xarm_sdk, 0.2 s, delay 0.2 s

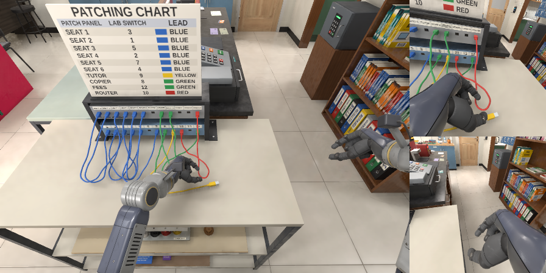R 458 -368 1061, 28 45 -85, 85 -53 0, 15, tips 15 26 124, 15 68 126, 6 43 74, -10 40 66, -21 39 60. L 473 23 922, 16 -69 -71, -97 -23 0, 15, tips 15 -26 124, 15 -68 125, 6 -44 74, -10 -40 66, -21 -39 59. Base. Head 0 47. Camera 112 -1 1493, 68 0 -73, 0 -100 0
right.set_servo_cartesian([457.7, -367.7, 1060.9, 180.0, -32.1, 58.1])
right.set_gripper_position(135)
right.move_thumb(15.3, 25.6, 124.3)
right.move_index(15.3, 68.2, 125.6)
right.move_middle(6.4, 43.4, 74.0)
right.move_ring(-9.7, 40.0, 65.9)
right.move_little(-21.4, 38.9, 59.6)
left.set_servo_cartesian([473.0, 23.4, 922.1, 179.6, -44.8, -76.6])
left.set_gripper_position(133)
left.move_thumb(14.6, -25.8, 124.2)
left.move_index(15.4, -67.8, 125.2)
left.move_middle(6.3, -43.7, 74.3)
left.move_ring(-9.8, -40.0, 66.1)
left.move_little(-21.5, -39.4, 59.5)
base.move(0.0, 0.0, 0.0)
head.move(0.0, 47.0)

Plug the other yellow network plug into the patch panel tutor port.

right.set_gripper_position(136)
right.move_thumb(15.1, 25.4, 124.3)
right.move_index(15.0, 67.8, 125.5)
right.move_middle(6.4, 43.5, 74.1)
right.move_ring(-9.7, 40.0, 65.8)
right.move_little(-21.0, 39.2, 58.9)
left.set_servo_cartesian([476.1, 17.8, 874.0, 180.1, -44.9, -77.0])
left.set_gripper_position(134)
left.move_thumb(14.7, -25.7, 124.2)
left.move_index(15.1, -67.5, 125.4)
left.move_middle(6.2, -43.7, 73.8)
left.move_ring(-9.8, -40.1, 65.8)
left.move_little(-21.3, -39.5, 59.5)
base.move(-0.1, 0.0, 0.0)
head.move(-0.2, 46.9)
